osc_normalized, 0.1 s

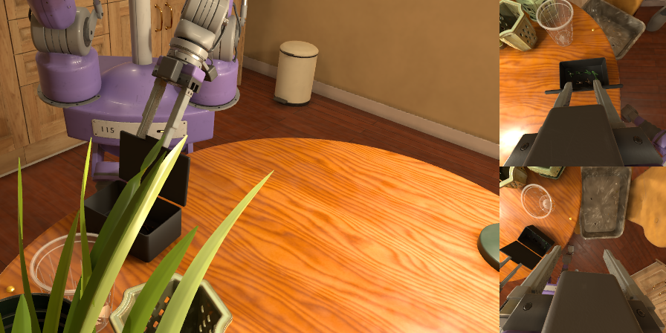R 529 -235 360, 0 0 -100, 0 -100 0, 80. L 366 50 176, 47 -37 -80, -62 -79 0, 40. Camera 1129 85 600, -83 15 -53, 13 99 9

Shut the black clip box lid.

[0.000, 0.000, 0.000, 0.000, 0.000, 0.000, -1.00, 0.025, -0.023, 0.003, 0.047, 0.068, 0.001, 0.03]
